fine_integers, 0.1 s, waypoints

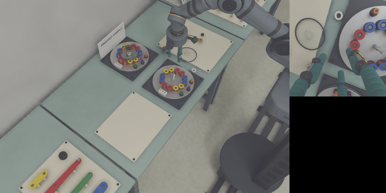R 646 78 964, 4 -14 -99, -89 45 -10, 53. Base. Camera 176 924 2035, 35 -42 -84, -79 -61 -2
64650,7833,96435,16111,-26397,2203,5346,0,0,0

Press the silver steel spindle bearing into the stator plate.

67382,6267,95161,15822,-26692,2166,5346,3,61,2
